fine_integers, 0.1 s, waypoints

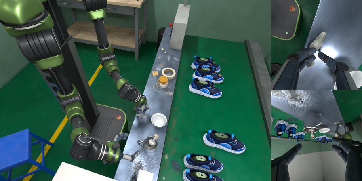R 460 -345 937, 47 67 -57, -82 58 0, 79, tips 0 -49 145, 12 48 147, -12 48 146. L 437 -44 768, 12 4 -99, 95 28 12, 4, tips 0 11 145, 12 -9 147, -12 -10 147. Camera 573 -612 1680, -19 61 -77, 96 29 -1
46009,-34502,93693,-10269,19816,5340,7938,0,-4874,14527,1151,4760,14661,-1152,4787,14632,43729,-4433,76799,18371,24552,1555,373,0,1126,14539,1151,-918,14653,-1151,-996,14655

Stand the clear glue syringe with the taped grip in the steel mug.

46053,-34487,93653,-10220,19835,5389,7944,0,-4822,14526,1152,4799,14660,-1152,4773,14630,43624,-3311,76645,18825,24202,1531,554,0,1128,14583,1151,-1315,14754,-1151,-1024,14610
